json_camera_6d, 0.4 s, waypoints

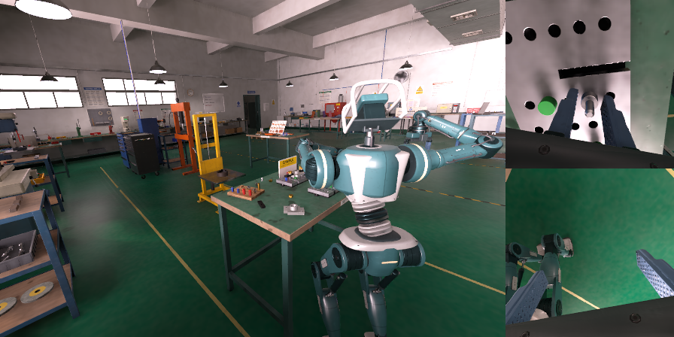R 931 -86 1201, 6 96 27, 100 -7 2, 110. L 579 93 1460, 6 96 27, 37 23 -90, 30. Base. Camera 568, -6 -96 -27
{"right": {"position": [0.931, -0.086, 1.201], "rotation": [-0.035, -0.272, 0.962, 0.998, -0.066, 0.018], "gripper": 0.110}, "left": {"position": [0.579, 0.093, 1.460], "rotation": [0.928, -0.154, 0.340, 0.368, 0.230, -0.901], "gripper": 0.030}, "base": [0.000, 0.000, 0.000]}

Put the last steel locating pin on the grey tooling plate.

{"right": {"position": [0.931, -0.086, 1.201], "rotation": [-0.035, -0.272, 0.962, 0.998, -0.066, 0.018], "gripper": 0.110}, "left": {"position": [0.563, 0.063, 1.451], "rotation": [0.928, -0.154, 0.340, 0.368, 0.230, -0.901], "gripper": 0.034}, "base": [0.000, 0.000, 0.000]}
